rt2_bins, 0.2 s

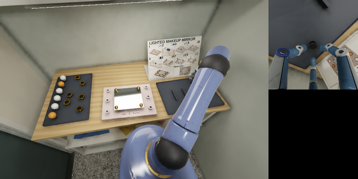R 518 -406 61, 10 3 -100, 98 18 10, 39, tips 0 -28 146, 24 14 147, -24 14 146. Base. Camera 13 140 706, 59 -9 -80, -15 -99 0

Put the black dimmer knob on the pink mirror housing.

0 128 128 126 128 128 128 184 128 128 128 128 128 128 128 128 128 128 128 128
